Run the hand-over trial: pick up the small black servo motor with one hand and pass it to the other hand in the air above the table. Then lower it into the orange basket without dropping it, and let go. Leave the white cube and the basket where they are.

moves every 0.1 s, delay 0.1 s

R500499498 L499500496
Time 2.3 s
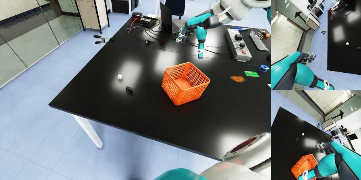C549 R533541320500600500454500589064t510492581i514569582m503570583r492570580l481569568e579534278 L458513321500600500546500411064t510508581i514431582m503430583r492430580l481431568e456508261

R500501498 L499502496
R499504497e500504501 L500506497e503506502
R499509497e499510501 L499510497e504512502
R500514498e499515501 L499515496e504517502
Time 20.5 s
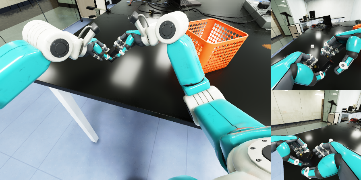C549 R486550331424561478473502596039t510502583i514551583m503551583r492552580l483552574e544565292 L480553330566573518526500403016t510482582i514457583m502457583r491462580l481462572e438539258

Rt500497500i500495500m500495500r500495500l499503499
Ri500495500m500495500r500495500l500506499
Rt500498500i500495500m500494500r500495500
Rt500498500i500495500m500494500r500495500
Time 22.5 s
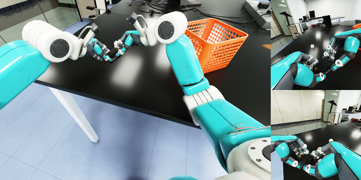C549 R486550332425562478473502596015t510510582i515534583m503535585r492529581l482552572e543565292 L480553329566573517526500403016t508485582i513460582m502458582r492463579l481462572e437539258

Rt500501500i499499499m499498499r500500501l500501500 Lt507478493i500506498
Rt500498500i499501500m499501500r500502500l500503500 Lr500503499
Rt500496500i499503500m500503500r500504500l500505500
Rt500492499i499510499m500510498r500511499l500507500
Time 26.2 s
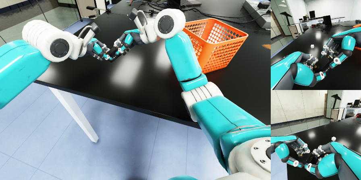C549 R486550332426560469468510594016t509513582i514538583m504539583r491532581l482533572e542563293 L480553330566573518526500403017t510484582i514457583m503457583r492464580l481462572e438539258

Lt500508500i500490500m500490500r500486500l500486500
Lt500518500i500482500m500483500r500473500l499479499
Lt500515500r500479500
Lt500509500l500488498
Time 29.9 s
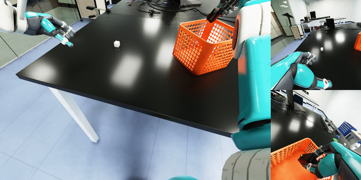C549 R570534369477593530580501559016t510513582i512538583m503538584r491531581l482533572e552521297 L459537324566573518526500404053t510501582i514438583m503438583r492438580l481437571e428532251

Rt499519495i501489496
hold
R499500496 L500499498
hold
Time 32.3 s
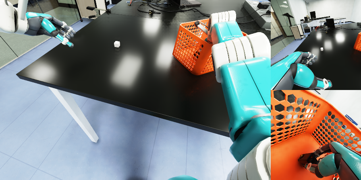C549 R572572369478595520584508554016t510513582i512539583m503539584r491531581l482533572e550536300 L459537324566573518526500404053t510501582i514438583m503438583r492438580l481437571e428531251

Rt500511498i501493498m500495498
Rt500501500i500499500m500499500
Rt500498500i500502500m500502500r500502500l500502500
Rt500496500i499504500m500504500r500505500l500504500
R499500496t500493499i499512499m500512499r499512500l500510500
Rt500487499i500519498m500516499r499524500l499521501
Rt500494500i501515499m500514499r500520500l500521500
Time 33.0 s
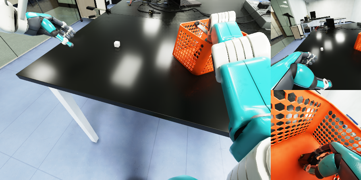C549 R572573369478595520584508554025t510509582i512543584m502543584r491536580l482537572e550536299 L459537324566573518526500404053t510501582i514438583m503438583r492438580l481437571e428531251

Rt500499500i501508499l501514499
Ri501501500r501505499l501506498
Rl500503499
Rl500502499
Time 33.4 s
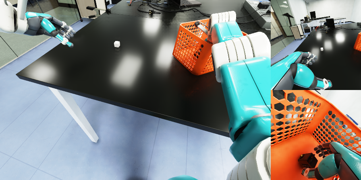C549 R572573369478595520584508554044t510504582i513557582m502557583r491556580l483556573e550536300 L459537324566573518526500404053t510501582i514438583m503438583r492438580l481437571e428531251

hold
R498495495l499502499
R498488496500500499500l499502499
R499479496
R499472495
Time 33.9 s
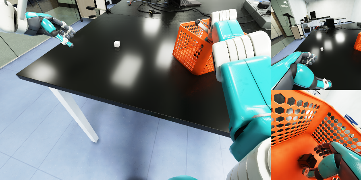C549 R572571369478596520584508554043t510504582i513557583m502557583r491557580l482556573e550535300 L459537324566573518526500403053t510501582i514438583m503438583r492438580l481437571e428531251

R499465495501500500500
R498458494503500499500
R498452493504500499500e499479498
R498449492505500499500e495469497
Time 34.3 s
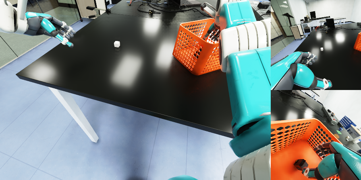C549 R572557369479595521584506555043t510504582i513557583m502557583r491557580l482555573e551529299 L459537324566573518526500403053t510501582i514438583m503438583r492438580l481437571e428531251

R497450490505500498500e499485498
R495457485504500498500e507507500
R495466480503500499500e510516499
R494476479e507513499
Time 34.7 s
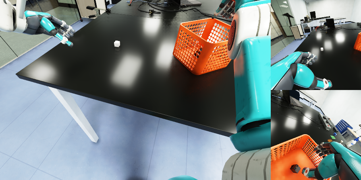C549 R571536367481594527584501555043t510504582i513557583m502557583r491557580l482555573e552523298 L459537324566573518526500403053t510501582i514438583m503438583r492438580l481437571e428531251

R494483480
R495490485
R496495491
hold
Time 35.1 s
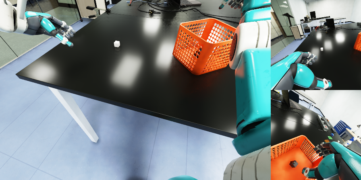C549 R569528360481594529584500555043t510504582i513557583m502557583r491557580l482555573e555528298 L459537324566573518526500403053t510501582i514438583m503438583r492438580l481437571e428531251

hold
hold
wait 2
R499500496
hold
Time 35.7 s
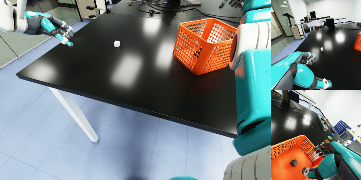C549 R569528360481594528583500555043t510504582i513557583m502557583r491557580l482555573e555528298 L459537324566573518526500403053t510501582i514438583m503438583r492438580l481437571e428531251

hold
hold
hold
hold
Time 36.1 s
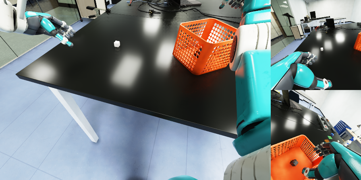C549 R569528359481594528583500555043t510504582i513557583m502557583r491557580l482555573e555529298 L459537324566573518526500404053t510501582i514438583m503438583r492438580l481437571e428531251

hold
hold
hold
hold
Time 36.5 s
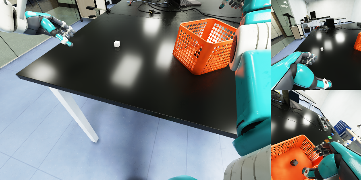C549 R569528359481594528583500555043t510504582i513557583m502557583r491557580l482555573e555529298 L459537324566573518526500404053t510501582i514438583m503438583r492438580l481437571e428531251

done
